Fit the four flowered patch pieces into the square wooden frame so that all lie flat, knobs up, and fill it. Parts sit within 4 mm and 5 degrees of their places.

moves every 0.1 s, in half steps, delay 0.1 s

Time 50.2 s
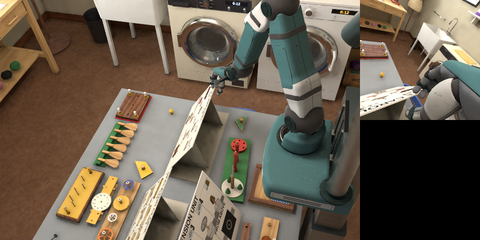C549 R509776522480598497467496594027t515526624i523568625m507568625e549646458

R360526426503476499500
R365536424503476499500
R371546419503478499500
R375554419503480499500m500501500
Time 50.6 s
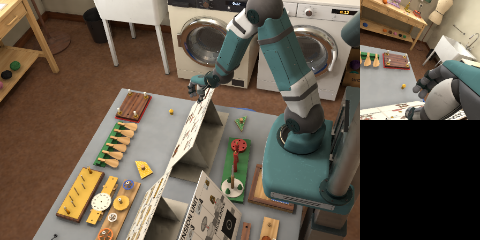C549 R487779514482598494449496586028t515525624i523568625m507568625e538650459

R380560418503482499500
R384566417503482499500
R390570417503484499500
R394574419503486499500
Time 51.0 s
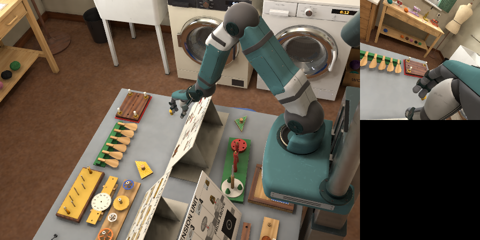C549 R468791504483598491435496576029t515525624i523568625m507569625e523660461

R398576420504486499500
R402578421504486499500
R404580420504488499500
R408582421504490501500t500499500i500501500
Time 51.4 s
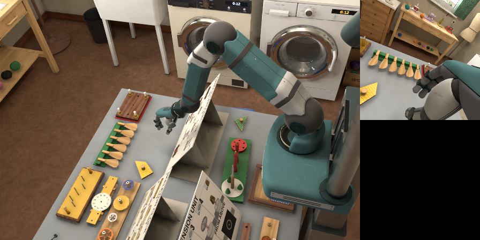C549 R451806496485598489426496567029t515525624i523568625m507569625e508674461

R411582424504490499500
R415582426503492499500
R423578428503492499500
R430572431504494499500
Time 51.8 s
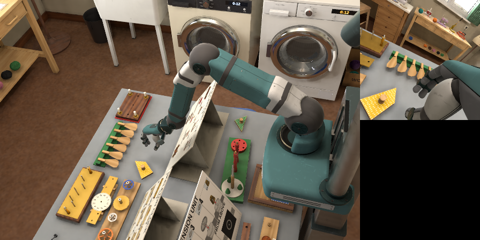C549 R436822488486598488420496559030t515524624i523569625m507569625e497691459

R437562435504496501500
R446556440504496501500
R462552449
R476544458
